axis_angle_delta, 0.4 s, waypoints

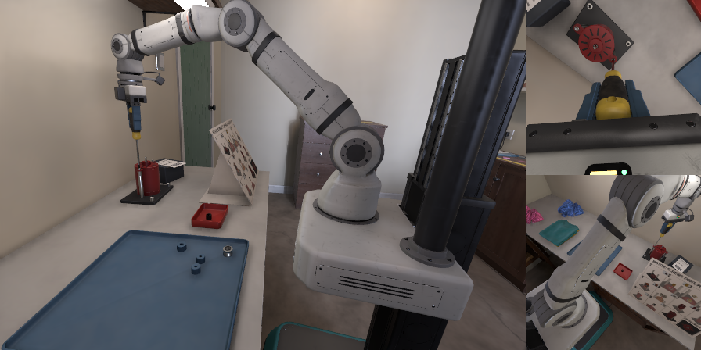R 731 -76 1046, 1 1 -100, -84 55 0, 31. Base. Camera 156 613 1164, 19 -93 -31, -97 -22 6

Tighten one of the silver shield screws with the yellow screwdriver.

position: 0.0 -0.1 0.5; rotation: 0.26 -0.02 0.97 0.5; gripper: 2.2
base: 0.0 0.0 0.0
